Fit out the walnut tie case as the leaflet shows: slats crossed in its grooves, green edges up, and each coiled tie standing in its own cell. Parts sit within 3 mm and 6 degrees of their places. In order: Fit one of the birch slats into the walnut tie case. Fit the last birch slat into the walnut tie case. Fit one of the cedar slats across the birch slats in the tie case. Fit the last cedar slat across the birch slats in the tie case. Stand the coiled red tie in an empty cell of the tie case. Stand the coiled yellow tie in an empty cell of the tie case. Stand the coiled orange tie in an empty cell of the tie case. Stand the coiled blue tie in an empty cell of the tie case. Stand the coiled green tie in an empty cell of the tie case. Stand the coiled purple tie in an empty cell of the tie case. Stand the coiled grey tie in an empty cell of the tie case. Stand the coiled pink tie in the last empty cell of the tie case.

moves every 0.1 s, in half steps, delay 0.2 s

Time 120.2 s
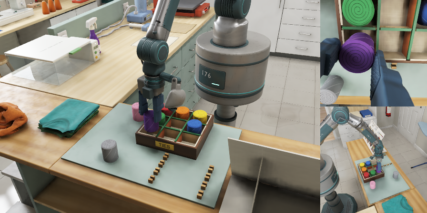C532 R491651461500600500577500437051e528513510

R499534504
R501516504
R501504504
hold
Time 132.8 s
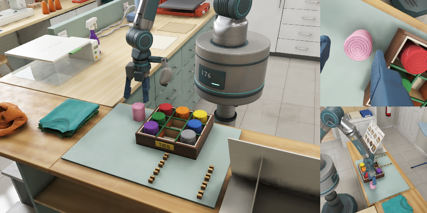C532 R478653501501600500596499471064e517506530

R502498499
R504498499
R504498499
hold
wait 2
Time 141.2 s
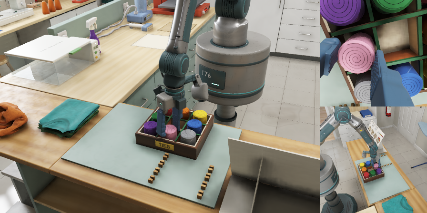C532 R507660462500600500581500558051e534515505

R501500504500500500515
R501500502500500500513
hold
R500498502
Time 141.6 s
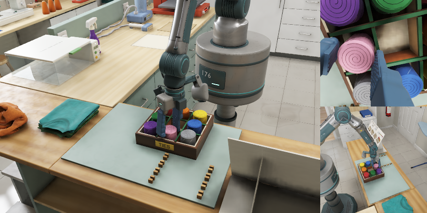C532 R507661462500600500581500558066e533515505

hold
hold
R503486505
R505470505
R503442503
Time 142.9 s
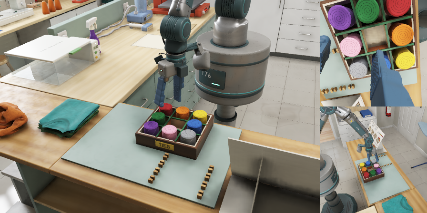C532 R509633476500600500581500558064e543492527

R506476567
R505484547
R503490530
hold
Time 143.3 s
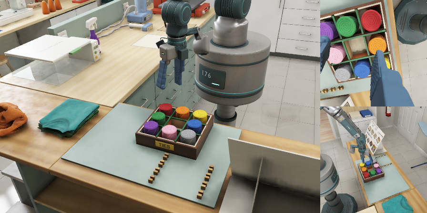C532 R511627492500600499581500558064e546486538

R503496505
R503498503
hold
hold
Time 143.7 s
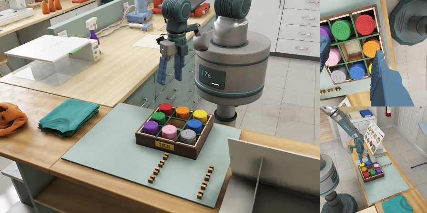C532 R511627495500600500581500558064e547486539

hold
hold
hold
hold
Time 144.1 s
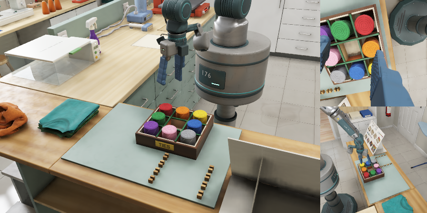C532 R511627495500600500581500558064e547486539

hold
hold
hold
hold
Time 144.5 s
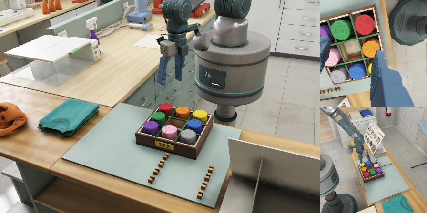C532 R511627495500600500581500558064e547486539

done
